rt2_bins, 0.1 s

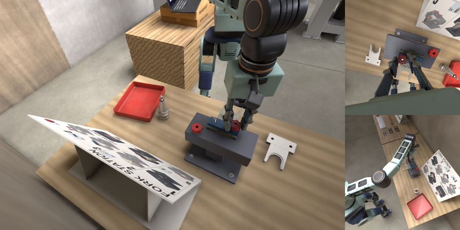R 685 -62 181, 0 0 -100, 14 -99 0, 32. Camera 1001 -170 579, -63 -13 -76, -13 99 -7

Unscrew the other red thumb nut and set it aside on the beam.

0 128 128 128 128 128 128 181
